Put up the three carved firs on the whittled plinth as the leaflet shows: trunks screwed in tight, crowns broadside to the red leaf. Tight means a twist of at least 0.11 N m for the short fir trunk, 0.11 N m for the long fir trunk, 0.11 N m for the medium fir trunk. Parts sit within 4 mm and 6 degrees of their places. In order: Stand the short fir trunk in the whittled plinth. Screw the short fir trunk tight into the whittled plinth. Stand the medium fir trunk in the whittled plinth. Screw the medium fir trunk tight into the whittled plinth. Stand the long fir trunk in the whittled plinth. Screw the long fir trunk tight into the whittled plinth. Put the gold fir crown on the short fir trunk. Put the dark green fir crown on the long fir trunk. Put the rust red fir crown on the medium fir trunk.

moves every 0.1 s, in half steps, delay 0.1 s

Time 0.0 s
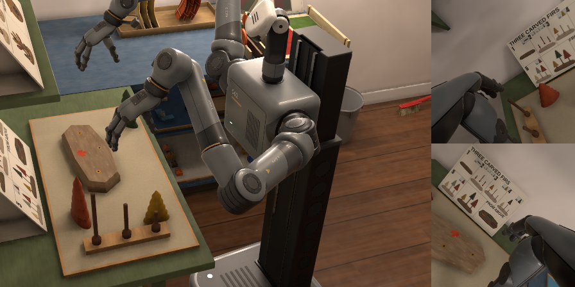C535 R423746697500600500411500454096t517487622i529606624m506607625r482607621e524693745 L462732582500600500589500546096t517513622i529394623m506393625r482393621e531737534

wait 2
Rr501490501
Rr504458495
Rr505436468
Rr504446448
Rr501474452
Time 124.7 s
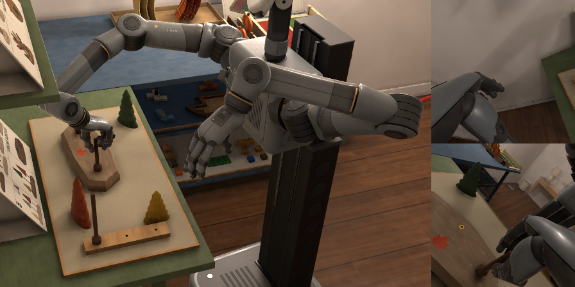C535 R428783634500600500561500579019t517529623i525564625m506564624r487540566e451712686 L511714535500600500572500569096t517513622i529394623m506393625r482393621e619689549

R498500500500392500500
R498498500500392500500
R498500500500392500500
R498498500500392500500e511458530
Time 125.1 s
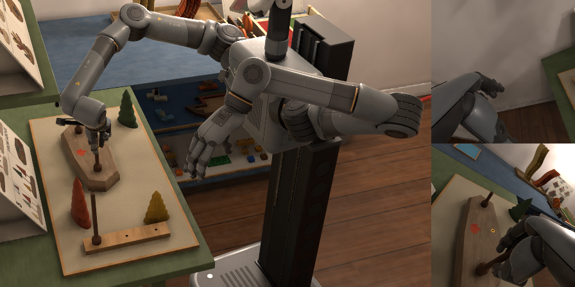C535 R428783634500600500483500599018t517529623i525564625m506564624r487540567e453702687 L511714535500600501572500569096t517513622i529394623m506393625r482393621e619688549

R500498500500394500500
R500498500500394500500
R500500498500394500500
R500500498500394500500
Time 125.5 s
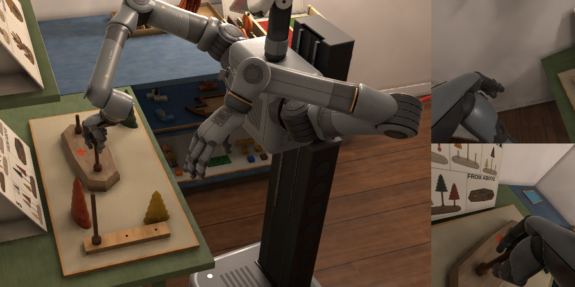C535 R428783634500600501417500555018t517529623i525564625m506564624r487540567e456694698 L511714535499600501572500569096t517513622i529394623m506393625r482393621e619689549

R500498498498394500500
R500498500498394500500
R502500500498396500500
R502500500498406498500
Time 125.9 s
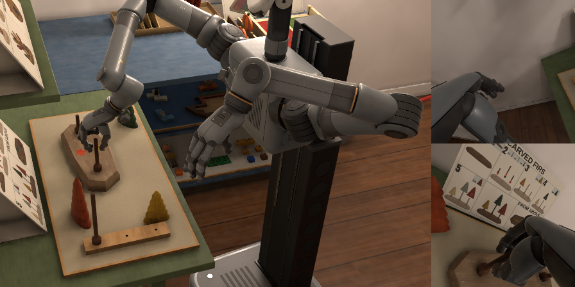C535 R428783634500600501403500477018t517529623i525564625m506564624r487540567e462694718 L511714536499600501572500569096t517513622i529394623m506393625r482393621e619689549

R500500500498416498500
R498500500498434500500
R496500500498468500500
hold
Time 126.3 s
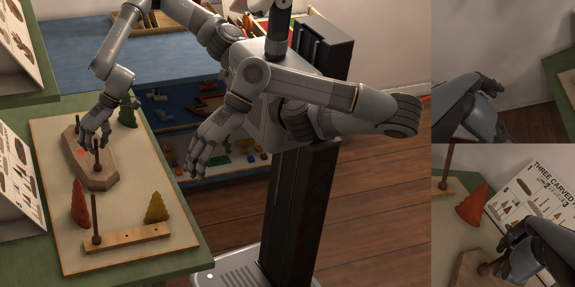C535 R428783634500600501424501435018t517529623i525564625m506564624r487540567e466697727 L511714536499600500572500569096t517513622i529394623m506393625r482393621e619689549

hold
hold
Rt500504500i499494499m500496500
R500498502498502500500
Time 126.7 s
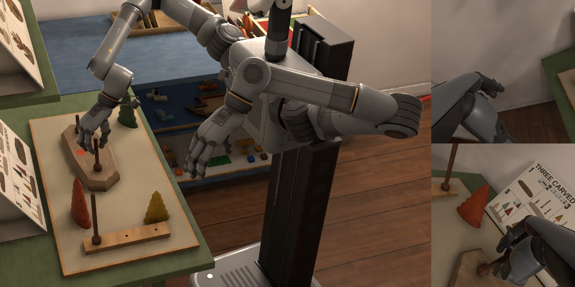C535 R428783634500600501424501435017t517530623i525563625m506564624r487540567e466697727 L511714536499600500572500569096t517513622i529394623m506393625r482393621e619689549

R500498502498504500500t500504500i499494500m500495500
Rt500504500i500496500m500495500
R500498500500506500500t500504500i500496500m500495500
R500498502500510500500t499500500i499495500m500495500e500492494
